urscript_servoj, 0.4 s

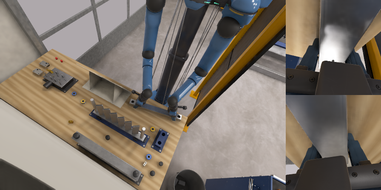R joints -28 0 75 -19 -82 -69, 390 -133 818, 6 -33 -94, 98 18 0, 54. L joints -18 -10 86 -18 -85 -59, 327 206 818, -6 34 -94, -98 -18 -1, 54. Torso joints 843. Base. Camera 925 110 1884, -51 -19 -84, -47 88 9
servoj([-0.4870, 0.0003, 1.3154, -0.3323, -1.4330, -1.2011]) # right
rq_move(107) # right
servoj([-0.3142, -0.1716, 1.4928, -0.3083, -1.4914, -1.0218]) # left
rq_move(107) # left
set_torso([0.843])
set_base([0.000, 0.000, 0.0000])

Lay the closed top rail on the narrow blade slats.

servoj([-0.4872, -0.0165, 1.3873, -0.3307, -1.4843, -1.2187]) # right
rq_move(156) # right
servoj([-0.3158, -0.1893, 1.5623, -0.3064, -1.5396, -1.0344]) # left
rq_move(158) # left
set_base([0.000, 0.000, -0.0003])
